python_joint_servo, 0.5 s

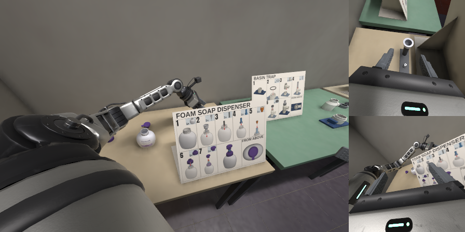R joints 20 26 3 137 -78 74 0, 323 -73 378, 12 99 -7, 90 -14 -40, 110. L joints 36 49 -26 85 83 -57 145, 587 283 169, 59 -53 -61, -67 -74 0, 68. Torso joints 483. Base. Head 43 40. Camera 103 58 527, 56 53 -64, 68 -73 0
right.servo_j([0.342, 0.453, 0.055, 2.383, -1.358, 1.296, 0.006])
right.gripper.move(0.110)
left.servo_j([0.635, 0.856, -0.456, 1.480, 1.453, -0.994, 2.534])
left.gripper.move(0.068)
torso.move(0.483)
base.move(0.000, 0.000, 0.000)
head.move(0.750, 0.690)

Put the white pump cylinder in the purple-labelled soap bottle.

right.servo_j([0.342, 0.452, 0.055, 2.382, -1.357, 1.296, 0.005])
left.servo_j([0.744, 0.764, -0.523, 1.391, 1.389, -1.045, 2.541])
